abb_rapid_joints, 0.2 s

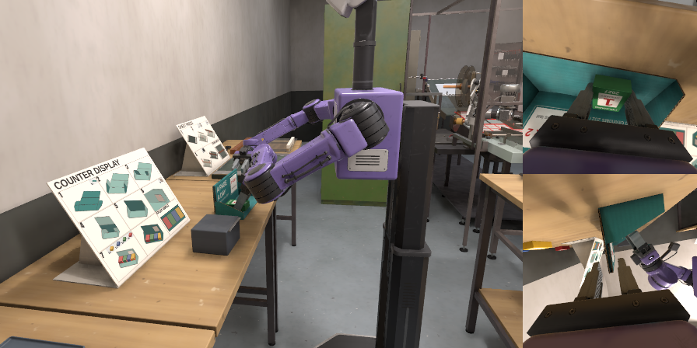R joints 78 67 74 81 13 -75 -91, 518 -259 989, 10 95 -31, -99 11 0, 30. L joints 59 10 94 97 -1 105 -133, 470 -74 907, 46 -5 -89, 10 100 0, 55. Torso joints 829. Base. Camera 178 1159 1374, 16 -95 -27, -99 -16 -3
T_ROB_R: MoveAbsJ [78.1,67.4,73.7,81.3,13.0,-75.1,-91.5], vmax, fine, tool0;
T_ROB_R: g_MoveTo 30.3;
T_ROB_L: MoveAbsJ [58.7,9.9,94.2,96.6,-0.9,105.0,-133.3], vmax, fine, tool0;
T_ROB_L: g_MoveTo 55.3;
Set_torso [829.2];
Set_base [0.0,0.0,0.0];

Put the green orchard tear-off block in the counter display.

T_ROB_L: MoveAbsJ [58.4,9.8,94.0,96.2,-1.1,104.5,-133.1], vmax, fine, tool0;
T_ROB_L: g_MoveTo 49.4;
Set_base [-0.1,0.0,0.0];
